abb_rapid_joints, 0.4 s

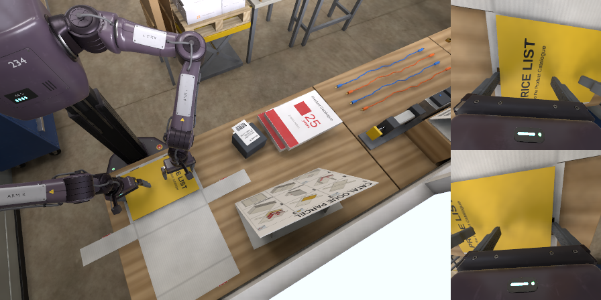R joints 67 13 -95 84 -65 -18 159, 421 61 29, 2 21 -98, -6 -98 -21, 110. L joints 69 60 -98 98 -59 -4 122, 430 255 28, -1 -21 -98, -5 -98 21, 110. Torso joints 835. Base. Camera 776 288 908, -35 21 -91, 50 87 1
T_ROB_R: MoveAbsJ [67.0,12.7,-94.9,84.3,-65.0,-17.7,159.2], vmax, fine, tool0;
T_ROB_R: g_MoveTo 110.0;
T_ROB_L: MoveAbsJ [69.4,60.0,-97.5,98.1,-59.5,-3.5,121.8], vmax, fine, tool0;
T_ROB_L: g_MoveTo 110.0;
Set_torso [834.8];
Set_base [0.0,0.0,0.0];

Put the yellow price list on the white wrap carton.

T_ROB_R: MoveAbsJ [66.9,14.1,-94.4,85.9,-64.6,-17.7,159.2], vmax, fine, tool0;
T_ROB_L: MoveAbsJ [69.4,61.0,-97.2,98.2,-59.2,-2.3,120.6], vmax, fine, tool0;
